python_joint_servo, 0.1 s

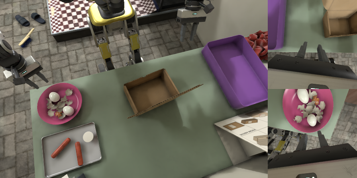R joints 28 110 -37 113 106 -68 -11, 338 -463 908, 16 6 -98, 35 -94 0, 36. L joints 55 63 -32 138 73 -98 47, 392 227 980, 51 -13 -85, -25 -97 0, 36. Torso joints 331. Base. Camera 709 -194 1498, -31 17 -94, 37 93 4
right.servo_j([0.496, 1.917, -0.638, 1.964, 1.844, -1.179, -0.184])
right.gripper.move(0.036)
left.servo_j([0.966, 1.098, -0.556, 2.408, 1.282, -1.716, 0.814])
left.gripper.move(0.036)
torso.move(0.331)
base.move(0.000, 0.000, 0.000)

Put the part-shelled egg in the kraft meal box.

right.servo_j([0.503, 1.929, -0.650, 1.971, 1.850, -1.169, -0.188])
left.servo_j([0.967, 1.101, -0.552, 2.416, 1.287, -1.719, 0.820])
base.move(0.028, 0.001, 0.037)
